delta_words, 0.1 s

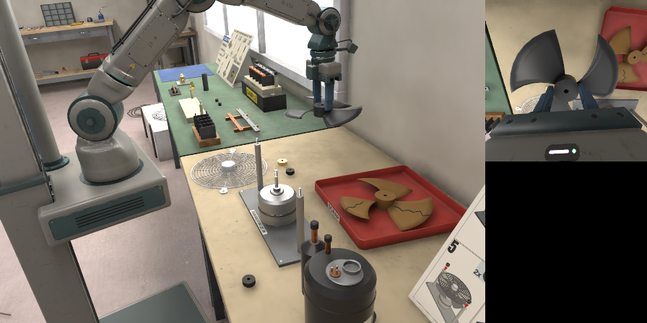R 201 349 1046, 0 100 0, 37 0 -93, 49. Camera 560, -4 44 90, 100 8 0

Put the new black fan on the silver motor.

R left 32 up 6 near 50 cw 2 close 13
